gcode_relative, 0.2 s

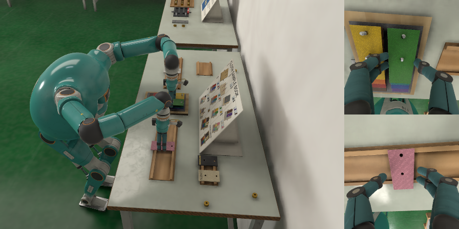R 527 -249 889, -1 0 -100, 12 -99 0, 65, tips 0 -41 145, 12 41 146, -12 40 146. L 509 47 898, 1 0 -100, 14 -99 0, 51, tips 0 34 145, 12 -34 147, -12 -34 147. Base. Camera 733 -1143 1813, -14 76 -64, 98 19 1

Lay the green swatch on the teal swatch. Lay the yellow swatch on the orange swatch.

T1 G91 G1 X0.0 Y0.0 Z0.0 A0.0 B0.0 C0.0 S65.3
T2 G91 G1 X0.0 Y0.0 Z0.0 A0.0 B0.0 C0.0 S52.5
T2 M100 (thumb) 0.0 8.1 1.0
T2 M100 (index) 0.0 -7.1 1.0
T2 M100 (middle) 0.0 -5.2 0.1
